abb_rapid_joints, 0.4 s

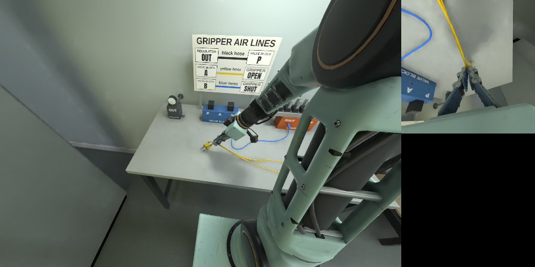R joints -15 12 -17 130 49 44 -115, 414 127 100, 12 47 -87, -97 24 0, 4. Torso joints 322. Base. Camera -2 146 607, 67 10 -74, 14 -99 0
MoveAbsJ [-15.2,11.5,-17.2,129.5,48.9,44.1,-115.0], vmax, fine, tool0;
g_MoveTo 4.1;
Set_torso [322.3];
Set_base [0.0,0.0,0.0];

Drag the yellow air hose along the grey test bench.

MoveAbsJ [-19.8,18.4,-15.4,125.2,59.3,38.5,-113.1], vmax, fine, tool0;
g_MoveTo 0.0;
